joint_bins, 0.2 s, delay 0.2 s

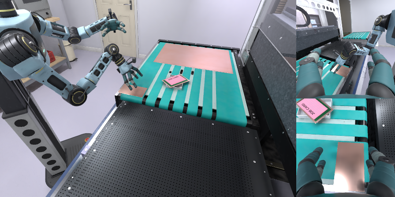R joints 21 0 -25 102 -24 -103 146, 540 -180 63, 46 -38 -81, -65 -76 -1, 107, tips 19 -61 131, 19 61 131, -19 62 131, -19 -61 131. L joints 52 26 -28 73 127 -90 16, 508 65 298, -27 -96 -7, -95 28 -12, 112, tips 19 66 131, 19 -66 131, -19 -66 131, -19 66 131. Torso joints 766. Camera 247 -911 574, 35 69 -64, 89 -45 1

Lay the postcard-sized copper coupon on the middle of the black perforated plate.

125 124 131 128 123 131 125 244 128 128 128 128 128 128 128 128 128 128 128 128 128 128 128 128 128 128 128 255 128 128 128 128 128 128 128 128 128 128 128 128 128
